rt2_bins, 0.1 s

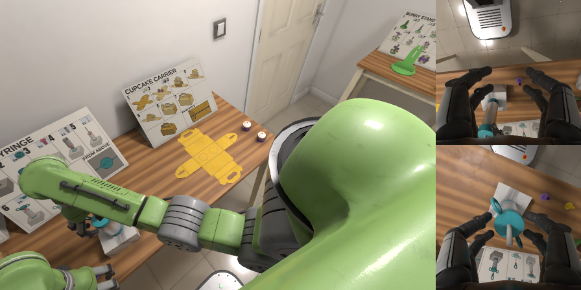R 488 71 176, 0 0 -100, -34 94 0, 55, tips 19 -35 147, 18 36 146, -18 36 146, -18 -35 146. L 311 157 180, 0 0 -100, 14 99 0, 56, tips 19 36 147, 18 -36 146, -18 -35 147, -18 36 147. Base. Camera 88 -49 810, 46 -42 -79, -67 -74 0

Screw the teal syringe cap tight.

0 128 128 128 128 128 128 190 128 130 128 128 127 128 128 126 128 128 128 128 128 128 128 128 128 128 143 128 128 128 128 128 128 128 128 128 128 128 128 128 128 128
